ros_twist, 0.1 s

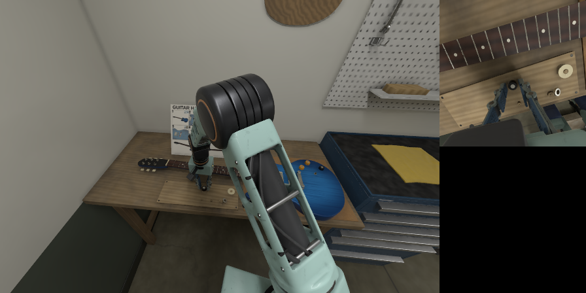R 401 343 40, 0 0 -100, 11 -99 0, 32. Base. Head 15 42. Camera 1 157 687, 72 19 -67, 26 -97 0

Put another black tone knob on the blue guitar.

twist: {linear: {x: -0.001, y: -0.001, z: -0.023}, angular: {x: 0.00, y: 0.00, z: 0.00}}
gripper: {position: 0.032}
cmd_vel: {linear: {x: 0.000, y: 0.000}, angular: {z: 0.00}}
head: {pan: 0.00, tilt: 0.00}
